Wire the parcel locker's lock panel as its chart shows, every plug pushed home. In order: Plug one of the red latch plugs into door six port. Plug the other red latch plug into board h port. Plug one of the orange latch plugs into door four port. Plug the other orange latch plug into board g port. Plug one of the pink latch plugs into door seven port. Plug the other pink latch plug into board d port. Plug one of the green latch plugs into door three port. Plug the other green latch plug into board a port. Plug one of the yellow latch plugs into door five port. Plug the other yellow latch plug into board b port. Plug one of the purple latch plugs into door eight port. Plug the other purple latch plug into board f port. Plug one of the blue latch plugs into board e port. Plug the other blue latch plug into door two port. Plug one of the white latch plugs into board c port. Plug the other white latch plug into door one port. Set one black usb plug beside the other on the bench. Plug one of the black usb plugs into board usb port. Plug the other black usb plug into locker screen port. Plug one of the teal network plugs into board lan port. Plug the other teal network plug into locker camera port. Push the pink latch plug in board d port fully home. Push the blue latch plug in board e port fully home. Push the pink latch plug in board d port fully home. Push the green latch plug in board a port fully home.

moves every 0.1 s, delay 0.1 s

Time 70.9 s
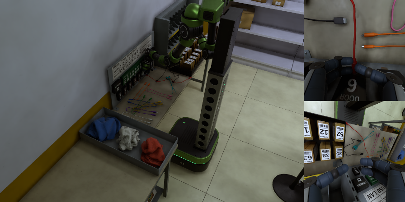C542 R581791780469588464480457412024t500479629i512520631m488520631e625776716 L488851738498598519443514419002t500509627i512490631m488490631e542767671

L501499499
Lt500493496i500508495m500509495
Lt500494498i500506496m500507496
hold
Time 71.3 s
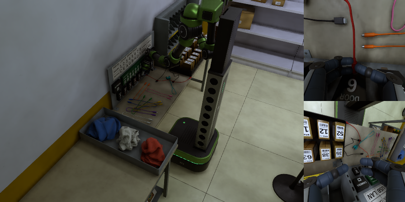C542 R581791780469588464479457412024t500479629i512520631m488520631e624776715 L488851738498598519443514419003t500509627i512490631m488490631e542768671

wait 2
Lt500496497i500505496m500506496
Lt500502500i500500498m500500498
Lt500508502i500494499m500493499
Lt500510503i500492500m500491500
